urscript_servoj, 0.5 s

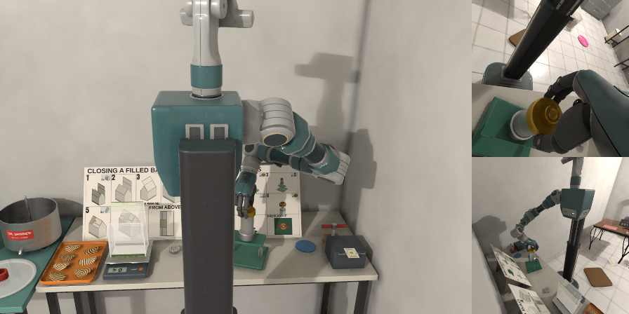R joints 39 43 -59 96 89 -98 -107, 371 -143 968, 0 -1 -100, -89 46 0, 54, tips 14 8 125, 24 77 126, 6 77 127, -10 40 65, -22 39 59. Torso joints 897. Base. Camera -869 -4 1688, 92 -7 -38, -7 -100 2
servoj([0.6729, 0.7513, -1.0345, 1.6802, 1.5514, -1.7045, -1.8679])
rq_move(112)
set_thumb([0.014, 0.008, 0.125])
set_index([0.024, 0.077, 0.126])
set_middle([0.006, 0.077, 0.127])
set_ring([-0.010, 0.040, 0.065])
set_little([-0.022, 0.039, 0.059])
set_torso([0.897])
set_base([0.000, 0.000, 0.0000])

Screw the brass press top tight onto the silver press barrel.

servoj([0.3427, 0.9931, -0.7944, 1.9369, 1.4390, -1.0546, -0.9941])
rq_move(155)
set_thumb([0.016, 0.025, 0.123])
set_index([0.023, 0.070, 0.124])
set_middle([0.006, 0.069, 0.123])
set_ring([-0.010, 0.040, 0.061])
set_little([-0.020, 0.039, 0.055])
set_base([0.000, 0.000, -0.0002])
